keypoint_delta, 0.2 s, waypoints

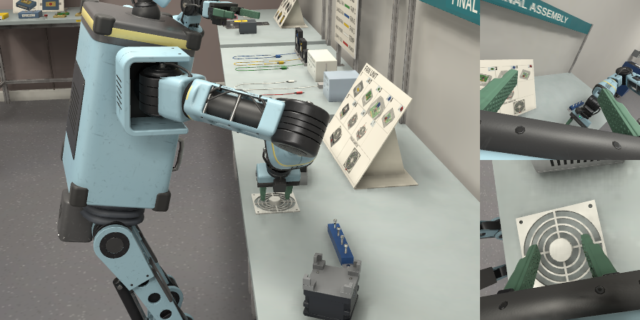R 79 730 1482, -5 86 50, 100 1 9, 57. L 3 296 1832, 75 7 -66, -65 -14 -75, 110. Base. Camera 756, -1 39 92, 100 2 0

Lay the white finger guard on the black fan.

R500505499500499501500499501 L500500500 B500500500
